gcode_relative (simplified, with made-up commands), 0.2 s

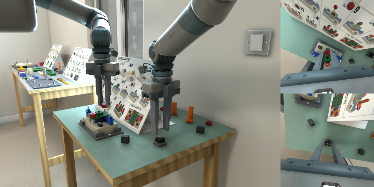R 446 -269 60, 0 0 -100, 100 4 0, 40. L 364 -2 101, 0 0 -100, 59 -81 0, 23. Base. Camera -1 -801 367, 55 80 -25, 83 -56 0

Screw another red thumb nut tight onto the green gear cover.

T2 G91 G1 X0.8 Y0.5 Z-2.8 A0.0 B0.0 C0.0 S17.0
